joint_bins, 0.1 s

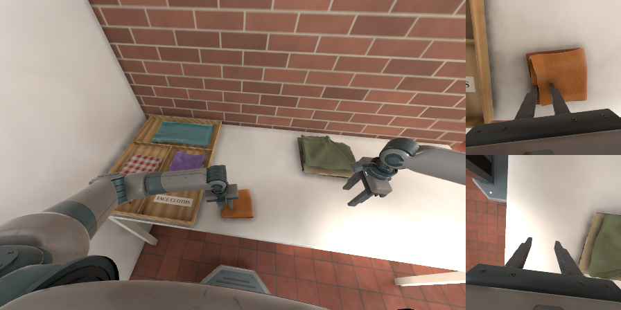R joints 85 67 -109 114 78 -69 -41, 497 -409 961, 0 0 -100, 100 0 0, 60. L joints 42 31 -78 114 47 -86 89, 438 82 825, 2 -10 -99, 20 -97 11, 33. Torso joints 857. Base. Head 8 50. Camera 131 9 1578, 63 9 -77, 14 -99 0

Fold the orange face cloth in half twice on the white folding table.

128 128 128 128 128 128 128 120 128 128 128 127 128 128 128 64 128 128 128 128 128 128
